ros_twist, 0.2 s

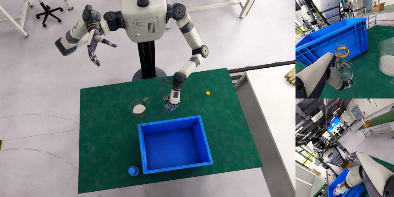R 490 -226 671, 71 66 -24, 67 -74 -4, 96, tips 15 -12 123, 21 106 124, 4 106 125, -13 107 122, -28 104 102. L 595 78 141, 7 -35 -93, -98 12 -12, 47, tips 17 -14 125, 21 -75 126, 3 -78 125, -13 -74 121, -28 -69 109. Camera 1042 -60 1350, -39 0 -92, 13 99 -6

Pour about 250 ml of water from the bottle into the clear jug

right_twist: {linear: {x: 0.000, y: 0.000, z: 0.000}, angular: {x: 0.00, y: 0.00, z: 0.00}}
right_gripper: {position: 0.096}
right_thumb: {thumb_x: 0.000, thumb_y: 0.000, thumb_z: 0.000}
right_index: {index_x: 0.000, index_y: 0.000, index_z: 0.000}
right_middle: {middle_x: 0.000, middle_y: 0.000, middle_z: 0.000}
right_ring: {ring_x: 0.000, ring_y: 0.000, ring_z: 0.000}
right_little: {little_x: 0.000, little_y: 0.000, little_z: 0.000}
left_twist: {linear: {x: -0.067, y: 0.148, z: -0.056}, angular: {x: -0.49, y: 0.16, z: 0.46}}
left_gripper: {position: 0.032}
left_thumb: {thumb_x: 0.000, thumb_y: 0.000, thumb_z: 0.000}
left_index: {index_x: 0.000, index_y: 0.000, index_z: 0.000}
left_middle: {middle_x: 0.000, middle_y: 0.000, middle_z: 0.000}
left_ring: {ring_x: 0.000, ring_y: 0.000, ring_z: 0.000}
left_little: {little_x: 0.000, little_y: 0.000, little_z: 0.000}
